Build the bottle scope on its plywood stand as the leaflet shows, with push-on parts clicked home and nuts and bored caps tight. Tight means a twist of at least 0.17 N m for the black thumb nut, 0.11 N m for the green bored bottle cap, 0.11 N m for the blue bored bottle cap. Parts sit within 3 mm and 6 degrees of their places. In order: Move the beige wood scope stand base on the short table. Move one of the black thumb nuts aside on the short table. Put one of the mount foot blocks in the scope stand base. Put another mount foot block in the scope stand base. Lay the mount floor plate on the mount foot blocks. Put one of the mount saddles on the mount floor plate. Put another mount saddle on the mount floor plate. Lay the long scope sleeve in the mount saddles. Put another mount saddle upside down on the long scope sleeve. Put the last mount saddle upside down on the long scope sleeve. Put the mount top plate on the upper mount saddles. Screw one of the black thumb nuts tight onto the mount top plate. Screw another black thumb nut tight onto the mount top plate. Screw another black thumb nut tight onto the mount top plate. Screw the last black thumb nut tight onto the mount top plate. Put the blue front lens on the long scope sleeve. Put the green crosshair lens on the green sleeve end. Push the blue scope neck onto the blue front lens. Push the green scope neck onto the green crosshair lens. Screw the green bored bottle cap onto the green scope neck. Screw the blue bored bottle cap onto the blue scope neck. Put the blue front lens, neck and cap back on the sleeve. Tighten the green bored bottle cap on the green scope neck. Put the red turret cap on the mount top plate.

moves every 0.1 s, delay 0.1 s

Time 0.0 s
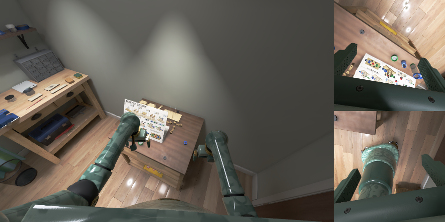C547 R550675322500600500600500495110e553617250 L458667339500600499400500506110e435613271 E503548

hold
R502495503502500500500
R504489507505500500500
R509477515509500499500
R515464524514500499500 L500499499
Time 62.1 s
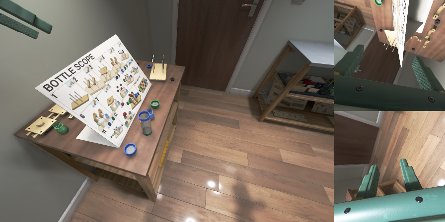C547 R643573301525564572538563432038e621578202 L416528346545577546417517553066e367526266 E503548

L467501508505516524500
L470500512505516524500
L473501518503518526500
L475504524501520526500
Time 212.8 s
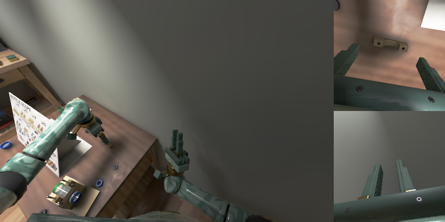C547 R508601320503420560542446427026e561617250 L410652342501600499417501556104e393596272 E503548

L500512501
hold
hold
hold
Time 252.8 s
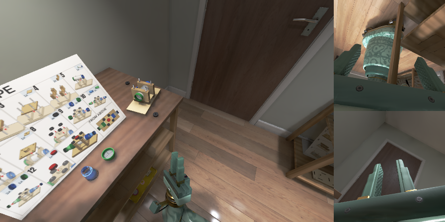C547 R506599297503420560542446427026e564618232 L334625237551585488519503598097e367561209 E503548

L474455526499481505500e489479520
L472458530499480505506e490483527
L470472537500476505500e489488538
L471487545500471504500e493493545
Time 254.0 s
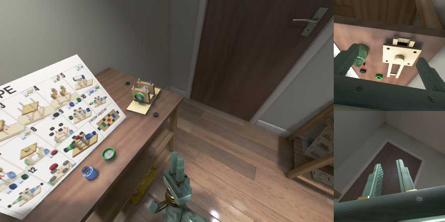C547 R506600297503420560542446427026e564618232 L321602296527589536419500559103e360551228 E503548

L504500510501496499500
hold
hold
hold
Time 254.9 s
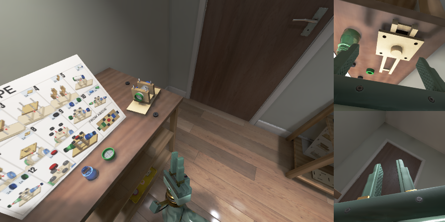C547 R506600297503420560542446427026e564618232 L322604302526588539416501554103e360550231 E503548

L499516513
L501513508
L502510505
L502508504501500501500
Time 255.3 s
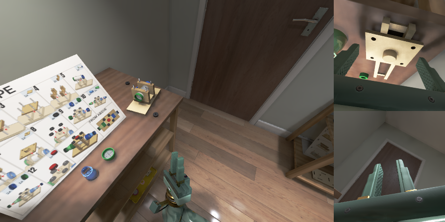C547 R506600297503420560542446427026e564618232 L322612308526588539416501554103e360547239 E503548

L501505502
hold
L500499500
L500499500500500500460
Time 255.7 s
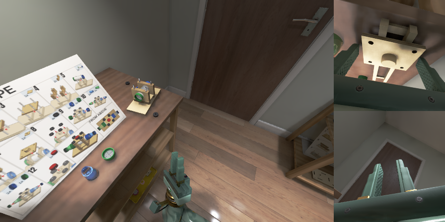C547 R506600297503420560542446427026e564618232 L322614309525588540416500554103e360547239 E503548

L500499500500500500460
L501500500500500500460
L501500500500500500490
L500498499500500500490
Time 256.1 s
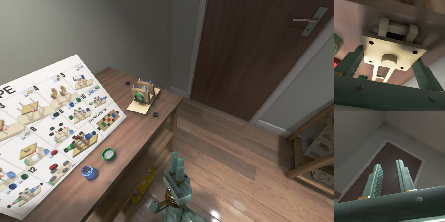C547 R506600297503420560542446427026e564618232 L322614309525588539416500554085e359547239 E503548

L500494500500500500490
L500489500
L501481499
L501476499
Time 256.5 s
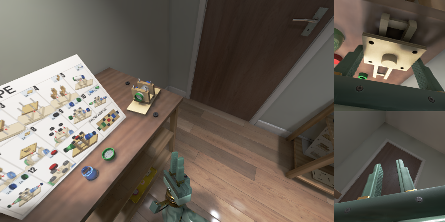C547 R506600297503420560542446427026e564618232 L322609309525588540416500554085e360548237 E503548

L500479499
L500486500
L500493500
hold
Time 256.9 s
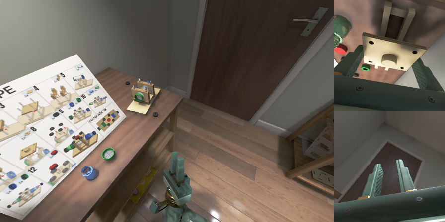C547 R506600297503420560542446427026e564618232 L322603309525588539416500554085e360548236 E503548

hold
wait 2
Le501504499
Le502510499
L500499499e502513500
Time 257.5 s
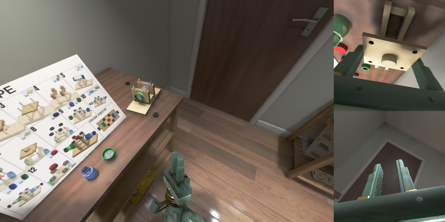C547 R506600297503420560542446427026e564618232 L322603309525588539416500554085e360550236 E503548

Le502512501
Le503513501
Le503515503
Le503515505
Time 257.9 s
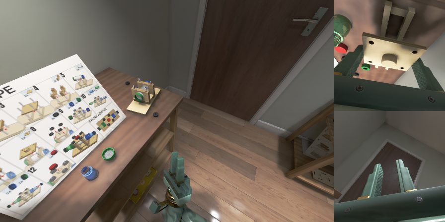C547 R506600297503420560542446427026e564618232 L322602308525588539416500554085e361556237 E503548

Le504516506
L500499500500499500500e505517507
Le504513506
hold
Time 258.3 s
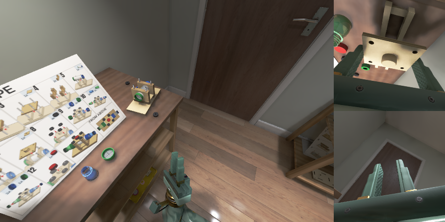C547 R506600297503420560542446427026e564618232 L322602309525588540415500553085e363562240 E503548

hold
hold
L503494505501500500500
L507486513503499500500
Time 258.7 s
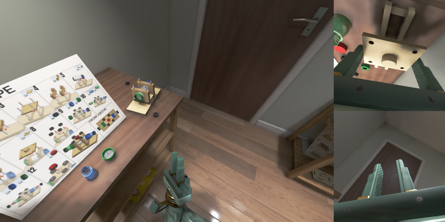C547 R506600297503420560542446427026e564618232 L322602309525588540415500553085e363562240 E503548

L513475524506498500500
L518465533509498500500
L521459539511498500500
L522457542513497499500
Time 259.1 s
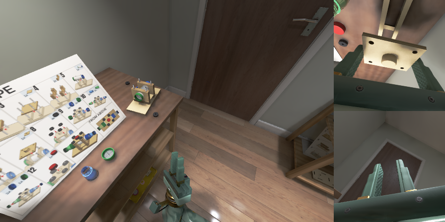C547 R506600297503420560542446427026e564618232 L328590321523584549414495551085e362560241 E503548

L522456543514496499500
L522455544515496500500
L523454543515497500500
L522456541514497499500
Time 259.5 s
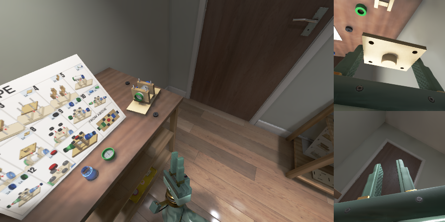C547 R506600297503420560542446427026e564618232 L337574338521574564412487545085e361556244 E503548

L519462536511497499500e498478510
L515468530509498500500e499478509
L512473525508498500500e502493512
L508478519506498500500e504505516
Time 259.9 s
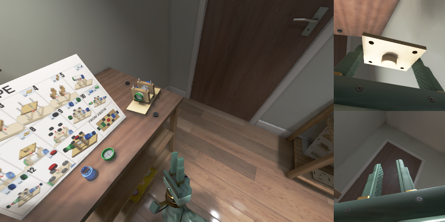C547 R506599297503420560542446427026e564618232 L345558353519563575410480539085e361546248 E503548

L507485514504499500500
L504491507
hold
hold
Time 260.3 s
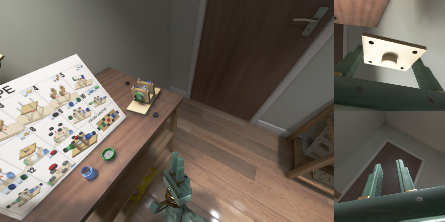C547 R506599297503420560542446427026e564618232 L348551360517559579409478536085e362548254 E503548

hold
L500499500
hold
Le499495497
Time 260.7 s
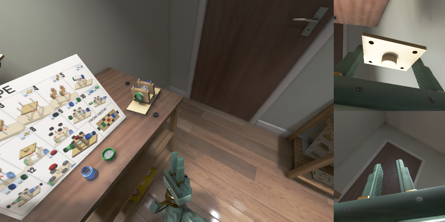C547 R506599297503420560542446427026e564618232 L348551360517558579409478536085e362548254 E503548

Le497487494
Le497485493
Le498488493
hold
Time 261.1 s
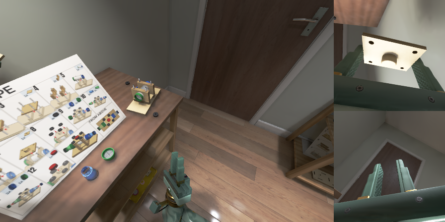C547 R506600297503420560542446427026e564618232 L348551360517559579409478536085e361544252 E503548

Le499493496
hold
L500499499e498493497
Le499494497
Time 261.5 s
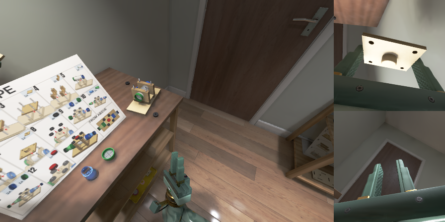C547 R506600297503420560542446427026e564618232 L348552360517558579409478536085e361541251 E503548

hold
hold
hold
hold
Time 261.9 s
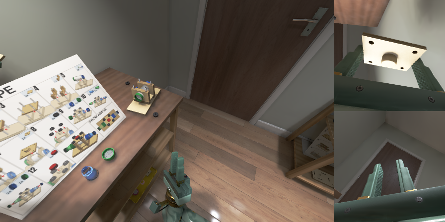C547 R506600297503420560542446427026e564618232 L348552360517558579409478536085e361540250 E503548

L503490500501500500500
L506479501503499500500
L511464502504499500500
L516450503505499499500
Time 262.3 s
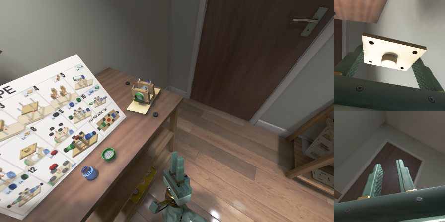C547 R506600297503420560542446427026e564618232 L350546360516556581409477534085e361539250 E503548

L518441504507498499500e503495516
L519438505507498500500e505491518
L520437504507498500500e508490525
L520436504507498500500e511489529
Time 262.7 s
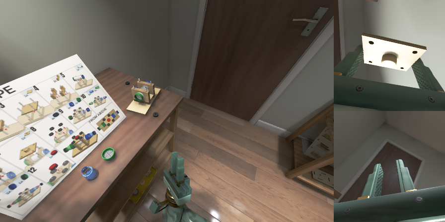C547 R506600297503420560542446427026e564618232 L359516363515547587408474530085e363536260 E503548

L521439505508498500500e512485528
L526442506509498500500
L540460509511497500500
L554479512513496500500
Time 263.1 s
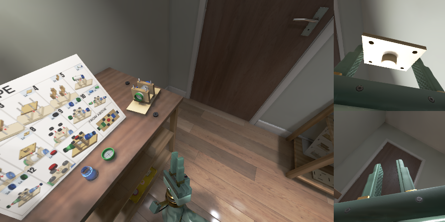C547 R506599297503420560542446427026e564618232 L369494365512538592407472524085e368531269 E503548

L560495513514496500500
L561503513514497499500
L558511512512498499500
L552517511509499500500
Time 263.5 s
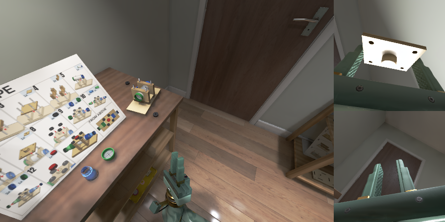C547 R506599297503420560542446427026e564618232 L395493371506519598406469512085e369534272 E503548

L538515507506499500500
L523511505504500500500
L510508505
hold
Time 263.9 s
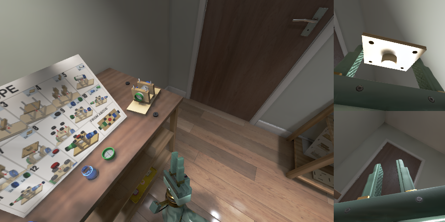C547 R506600298503420560542446427026e564618232 L409498374504509599406467507085e370539276 E503548

hold
hold
B500500498
B496501492
B488501481
